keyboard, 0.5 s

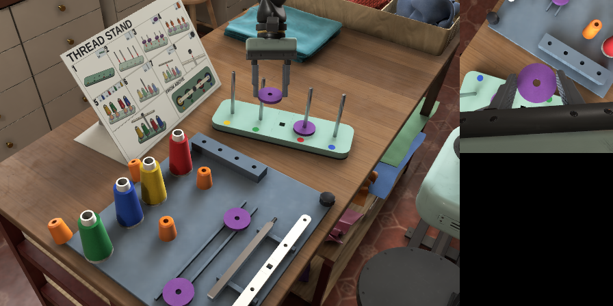R 103 588 840, 2 85 -53, -100 0 -3, 56. Base. Camera 762, 1 68 73, 100 -1 0

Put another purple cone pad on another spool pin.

> a13 r14 w92 e7 x10
